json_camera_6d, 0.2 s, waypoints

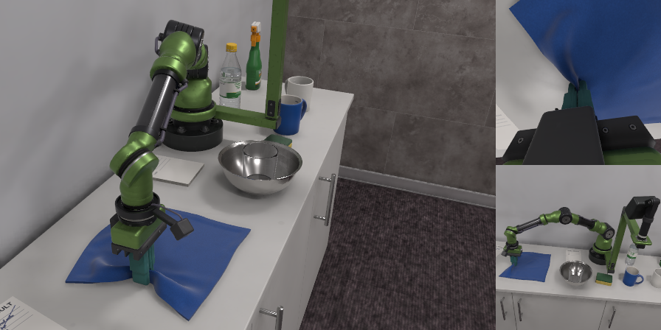R -180 188 858, -4 87 49, 33 -45 83, 5. Camera 1332, 4 -87 -48
{"arm": {"position": [-0.180, 0.188, 0.858], "rotation": [-0.943, -0.195, 0.270, 0.331, -0.449, 0.830], "gripper": 0.005}}

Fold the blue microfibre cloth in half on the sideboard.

{"arm": {"position": [-0.180, 0.191, 0.859], "rotation": [-0.943, -0.197, 0.269, 0.331, -0.448, 0.830], "gripper": 0.005}}
